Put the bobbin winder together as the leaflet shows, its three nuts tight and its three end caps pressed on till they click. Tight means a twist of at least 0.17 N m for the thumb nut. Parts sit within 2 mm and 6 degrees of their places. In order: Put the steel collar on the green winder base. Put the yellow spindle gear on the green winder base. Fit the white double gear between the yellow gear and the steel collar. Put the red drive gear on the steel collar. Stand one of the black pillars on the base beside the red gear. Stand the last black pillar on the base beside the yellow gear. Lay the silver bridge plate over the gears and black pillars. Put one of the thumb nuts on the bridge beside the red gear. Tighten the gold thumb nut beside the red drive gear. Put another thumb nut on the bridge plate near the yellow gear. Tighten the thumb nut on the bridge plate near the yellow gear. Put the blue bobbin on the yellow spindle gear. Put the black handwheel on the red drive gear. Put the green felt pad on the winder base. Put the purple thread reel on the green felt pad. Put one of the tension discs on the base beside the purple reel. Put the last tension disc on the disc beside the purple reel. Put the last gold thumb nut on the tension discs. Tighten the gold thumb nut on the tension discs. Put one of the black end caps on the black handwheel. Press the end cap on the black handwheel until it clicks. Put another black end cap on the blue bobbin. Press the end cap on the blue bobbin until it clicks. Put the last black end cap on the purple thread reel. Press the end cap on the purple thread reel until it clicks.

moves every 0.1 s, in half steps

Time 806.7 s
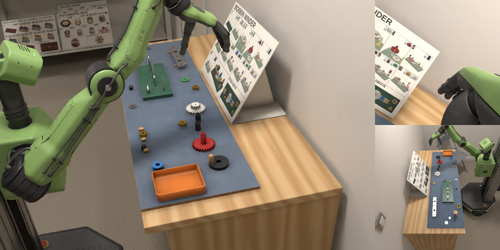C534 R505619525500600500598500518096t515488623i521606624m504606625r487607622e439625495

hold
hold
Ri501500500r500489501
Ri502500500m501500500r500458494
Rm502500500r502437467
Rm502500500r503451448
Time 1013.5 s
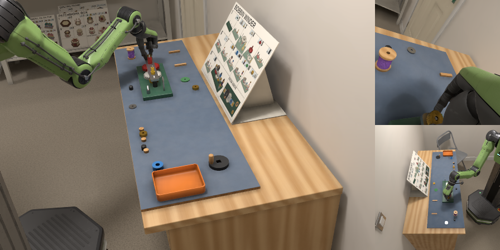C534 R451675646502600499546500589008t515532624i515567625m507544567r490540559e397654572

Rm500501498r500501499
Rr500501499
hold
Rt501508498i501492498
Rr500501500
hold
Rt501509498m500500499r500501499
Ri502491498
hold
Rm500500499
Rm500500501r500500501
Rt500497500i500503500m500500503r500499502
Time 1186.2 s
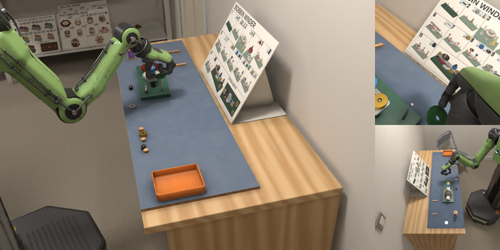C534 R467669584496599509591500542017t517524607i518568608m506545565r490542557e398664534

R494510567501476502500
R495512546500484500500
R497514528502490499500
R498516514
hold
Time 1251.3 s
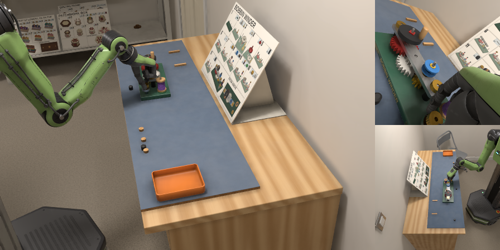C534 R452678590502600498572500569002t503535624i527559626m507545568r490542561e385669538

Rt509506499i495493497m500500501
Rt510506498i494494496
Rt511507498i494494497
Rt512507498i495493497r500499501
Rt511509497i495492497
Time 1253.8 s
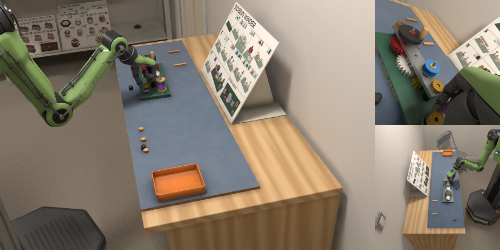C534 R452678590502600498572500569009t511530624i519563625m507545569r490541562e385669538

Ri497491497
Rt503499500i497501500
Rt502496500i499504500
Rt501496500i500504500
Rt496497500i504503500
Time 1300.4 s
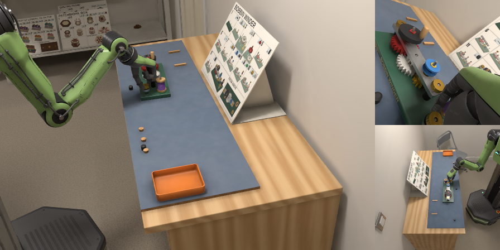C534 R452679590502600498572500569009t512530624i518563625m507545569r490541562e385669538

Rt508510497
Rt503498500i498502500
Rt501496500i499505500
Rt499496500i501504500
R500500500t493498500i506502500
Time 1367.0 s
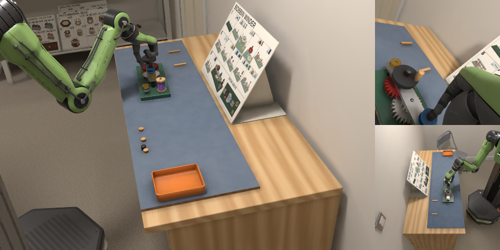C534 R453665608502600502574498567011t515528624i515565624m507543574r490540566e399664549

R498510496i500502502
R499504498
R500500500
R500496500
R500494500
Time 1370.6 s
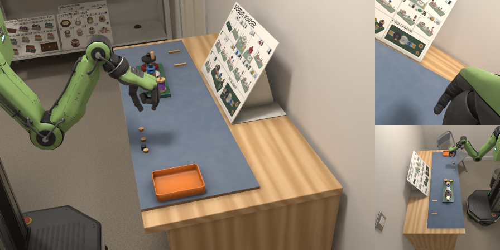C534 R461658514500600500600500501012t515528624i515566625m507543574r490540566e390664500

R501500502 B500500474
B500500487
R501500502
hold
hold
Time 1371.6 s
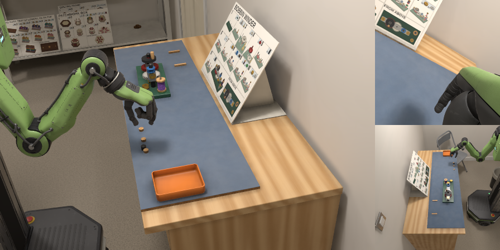C534 R458668509500600500600500499016t515525624i515569625m507543574r490540566e382667498

R485576507
R489566505500496500500
R493550503
R496536502
R500518500
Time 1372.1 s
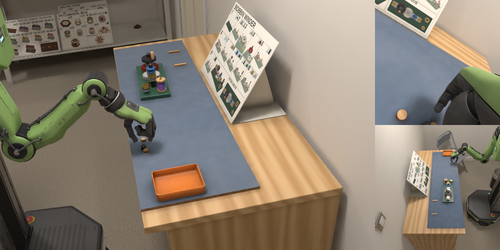C534 R456682510500600500600500501016t515525624i515569625m507543574r490540566e371671498

R500506500
R500500500
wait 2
R500508500
R500516500
R500522500
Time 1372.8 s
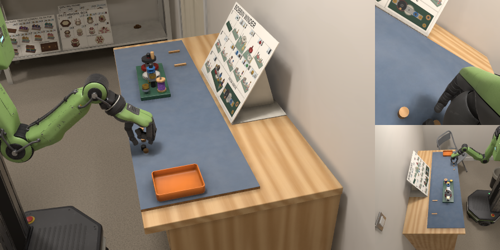C534 R456684509500600500600500501016t515525624i515569625m507543574r490540566e369671497

R500522500
R499518503500498500500
R499512503
hold
hold
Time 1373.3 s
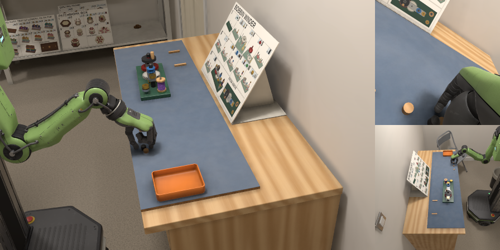C534 R456688510500600500600500502016t515525624i515569625m507543574r490540566e367672498

hold
Rt501505500i500495500
hold
R500500500t500505500i500495500
Rt500504500i500495500
Ri500495500
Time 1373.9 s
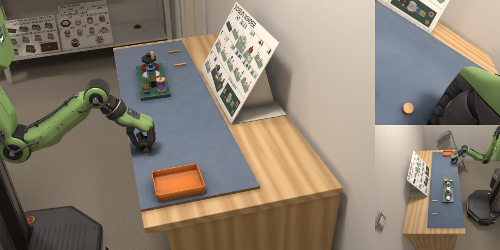C534 R456688510500600500600500502007t515531624i515562626m507543574r490540566e367672498

Rt500503500i501495500
Rt500504500i501494500
Rt500502500i500497499
Rt500506498i501492497m500500499r500500499
Rt501511496i502488495m500500497r500500497
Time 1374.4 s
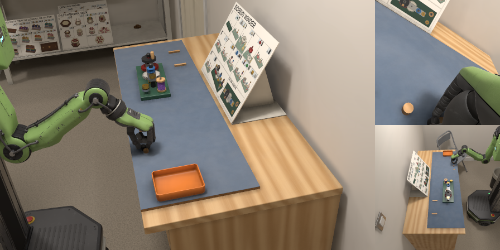C534 R456688510500600500600500502004t515532624i516558625m507543573r490540565e367672498

R500496500t501513496
R500486500t501514496i502488496m500500497r500500497
R503474503i502489496m500500497r500500497
R508464507500498500500m500500497
R518452516500494500500i502488496m500500497r500501497
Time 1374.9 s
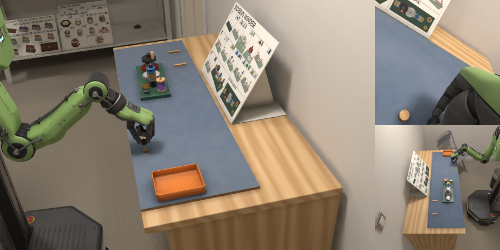C534 R457682511500600500600500503003t515533624i516558625m507544568r490540560e370671498

R532438527500490500500
R544432537500486500500t502513496m500500497r500501497
R548434542500484500500
R549436544500484500500m500500497r500501498
R549436544500484500500
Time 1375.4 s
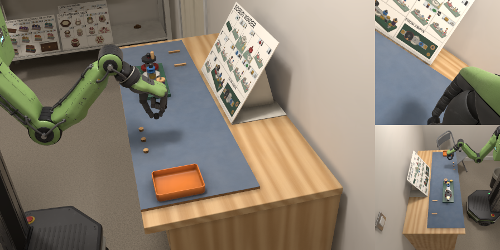C534 R469665521500600500599500516003t515533624i516558625m507544564r490542557e388664507

R544442539500486500500
R534454531500490500500m500501499r500501499
R520472519500494500500
R509488509
hold
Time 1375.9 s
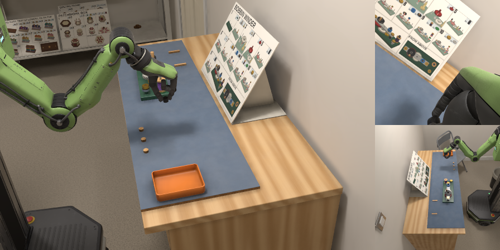C534 R475656526500600500597500523004t515533624i516558625m507545563r490543556e399657512

R501498502501500497500
hold
R500500500500500500500
B500500503
B500500514
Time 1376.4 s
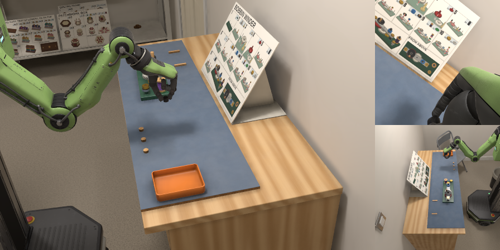C534 R475656527500600500597500523004t515533624i516558625m507545563r490543556e399657513

B500500531
R499500503 B500500547
R500500504 B500500559
B500500567
R501500502 B500500572
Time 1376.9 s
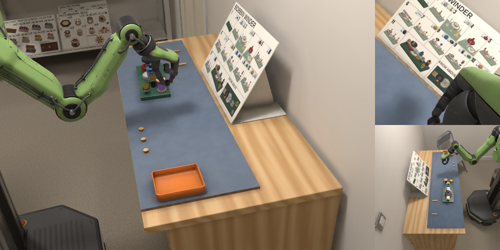C534 R475656556500600500591500542004t515533624i516558625m507545563r490543556e403657526

B500500572
B500500569
B500500561
B500500550
B500500535
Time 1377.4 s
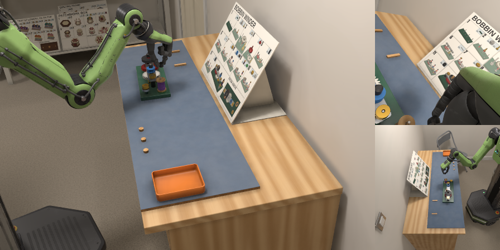C534 R468656589500600500579500561004t515533624i516558625m507545563r490543556e404657544

R499500498 B500500520
hold
R501500497
Rt503513496
hold
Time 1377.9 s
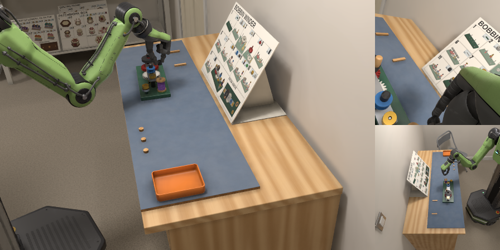C534 R467656591500600500578500563004t516533624i516558625m507545563r490543556e404657546

hold
R498518505495494503500
R497534508491490504500
R497542508493492503500
R496540506498496501500
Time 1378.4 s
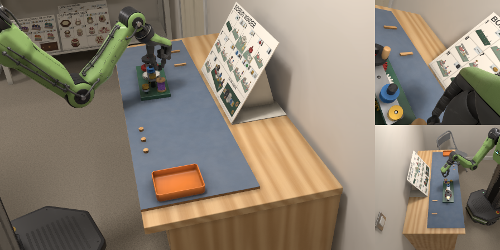C534 R467663592498600496574504567004t517533624i516558625m507545563r490543556e403658546

R497534503
R499524503
R501514502
hold
R500500500
hold
Rt500513496
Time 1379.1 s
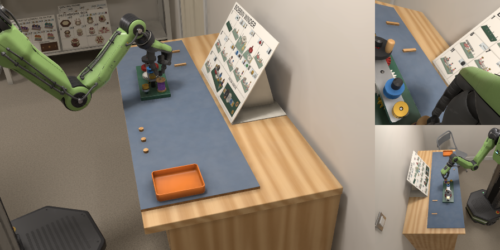C534 R467668593498600496574504567004t517533624i516558625m507545563r490543556e401659545

hold
hold
R499500503
hold
hold
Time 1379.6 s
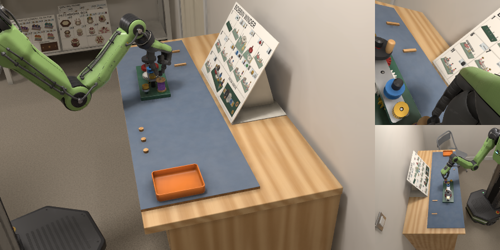C534 R466668593498600496574504567004t516533624i516558625m507545563r490543556e400659545

R500498500
hold
R500500500498500501500
R499504498497500503500
R499508498
R500510500
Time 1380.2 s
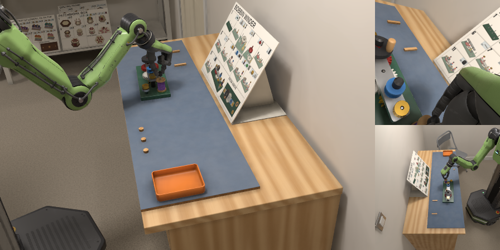C534 R466668593497600495574506567004t516533624i516558625m507545563r490543556e401659545

R500512500
R500512500
R500512500
hold
R500502500
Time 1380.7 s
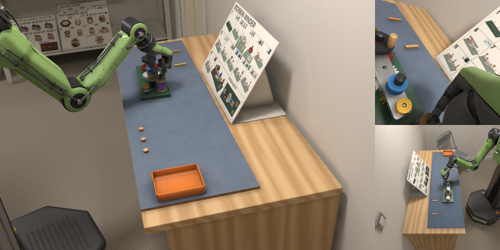C534 R466671593497600495574506567004t516533624i516558625m507545563r490543556e400660545

hold
hold
Rt501507498i501493498
Rt500501500i500499500
Rt500499500i500501500
R500498500t500497500i500502500
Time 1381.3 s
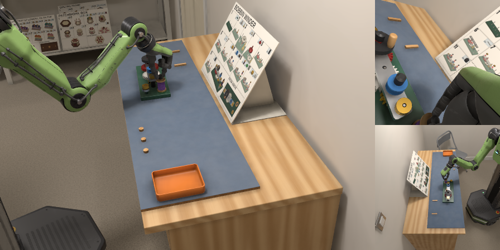C534 R466671593497600495574506567006t516532624i516560626m507545563r490543556e400660545

Rt500496500i500503500
Ri499504500
Rt500499500i500504500m500500502r500499503
Rt499500500i499503500m500500504r500499505
Rt499500500m500499504r500499505
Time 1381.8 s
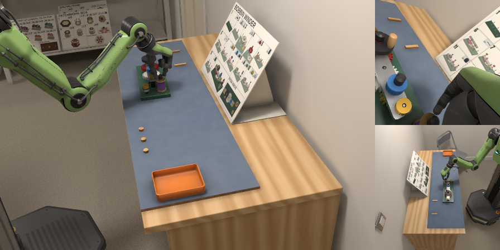C534 R466671593497600495574506567011t516528624i516565626m507545565r490542558e400660545

Rm499499507r500499506
Rm499500504r500499505
Rm500501504r500499504
R500500500502502499500m500500502
R499496498506506495500m500500502
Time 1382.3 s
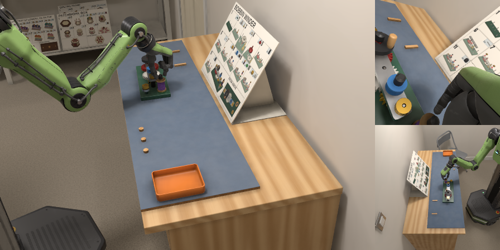C534 R466671593497600495575505566012t515528624i515566626m506544572r490540566e400660544

R498492496510508493500m500500502
R498486496m500500502
R497484497
R491486491
R485490487
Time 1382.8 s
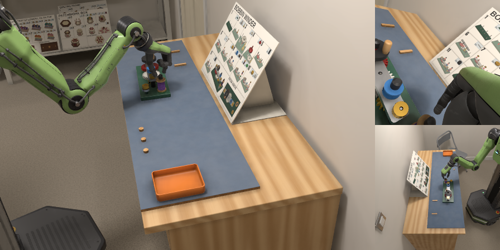C534 R466668592500600500577500564012t515528624i515566626m506544574r490540566e398661543

R483496486
R486500489500500500500
R493502494
hold
hold
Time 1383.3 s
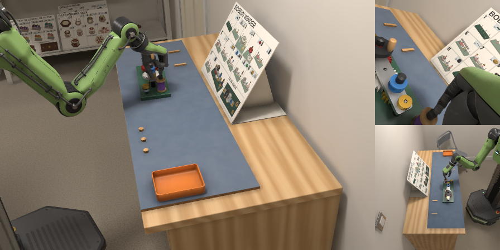C534 R463667590500600500577500564012t515528624i515566626m506544574r490540566e396663542

R500502500
R500506500
R500508500
R499512498
R499516498
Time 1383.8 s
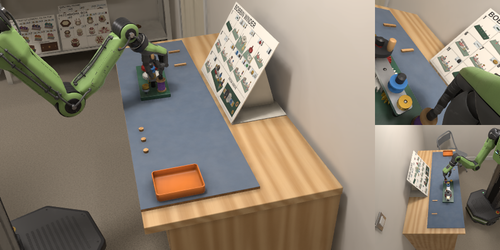C534 R463668590501600501577499564012t515528624i515566626m506544574r490540566e396663542

R499518498i500500499
R499520498
R499518498
R497518497
R497520497
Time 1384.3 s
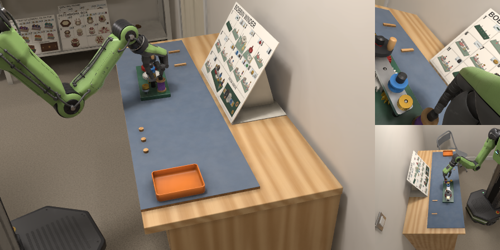C534 R463669590502600501577498564012t515528624i515567625m506544574r490540566e395663541

Ri500498501
hold
R498514496i500497501
R498508496496500506500
R498502496
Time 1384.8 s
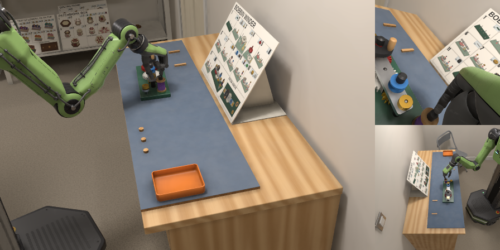C534 R463668590501600501577499564012t515528624i515567626m506544574r490540566e395663542

R498496496
R499492498i501496499
R499490498
Ri500498499
Ri500501500
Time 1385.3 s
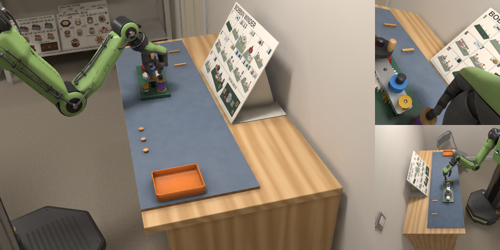C534 R463667589500600500577500564011t515528624i515564625m506544574r490540566e397662542

hold
Ri500502500
R500498500
R498486501
R495472498
R481460493500498500500
R466452489500494500500
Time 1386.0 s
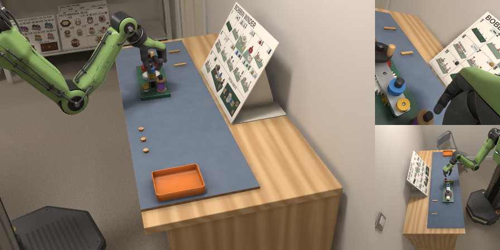C534 R461662589500600500577500564012t515528624i516566625m506544574r490540566e398661543

R450450483500492500500
R442456480500490500500
R448468482503492497500
R461476487506496495500
R472484491506498495500
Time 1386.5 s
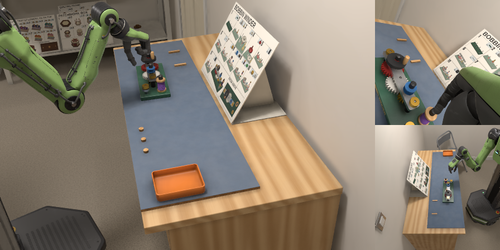C534 R449651584503600503572496569012t515528624i516566625m506544574r490540566e394662546

R479490492505500496500
R489496496
hold
R501500502500500500500
R500500500
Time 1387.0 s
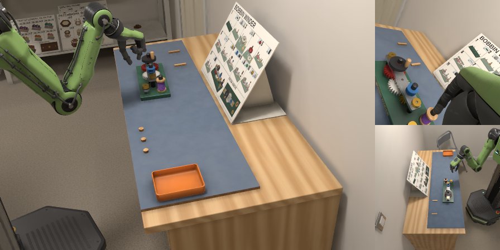C534 R446650584505600505572493569012t515528624i516566625m506544574r490540566e392663545

hold
hold
hold
hold
hold
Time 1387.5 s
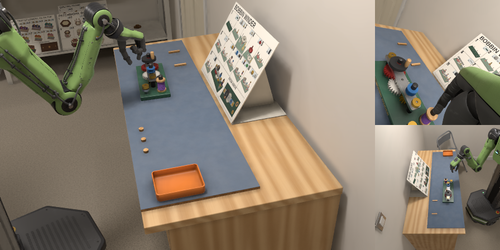C534 R446650583505600505572493569012t515528624i516566625m506544574r490540566e392663545

hold
hold
hold
hold
hold
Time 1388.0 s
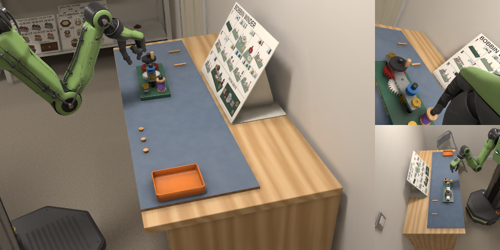C534 R446650583505600505572493569012t515528624i516566625m506544574r490540566e392663545

done
